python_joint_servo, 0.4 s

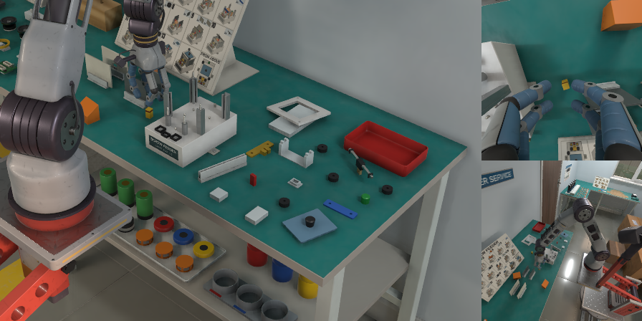R joints -22 31 118 0 31 -60, 746 180 74, 0 0 -100, 14 99 0, 30, tips 18 -23 147, 18 23 146, -18 23 146, -18 -23 146. Torso joints 355. Base. Camera -389 -1053 1100, 62 51 -59, 64 -76 2
arm.servo_j([-0.384, 0.542, 2.062, -0.003, 0.535, -1.039])
arm.gripper.move(0.030)
arm.move_thumb(0.018, -0.023, 0.147)
arm.move_index(0.018, 0.023, 0.146)
arm.move_middle(-0.018, 0.023, 0.146)
arm.move_ring(-0.018, -0.023, 0.146)
torso.move(0.355)
base.move(0.000, 0.000, 0.000)

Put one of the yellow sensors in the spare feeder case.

arm.servo_j([-0.402, 0.559, 2.094, -0.003, 0.486, -1.301])
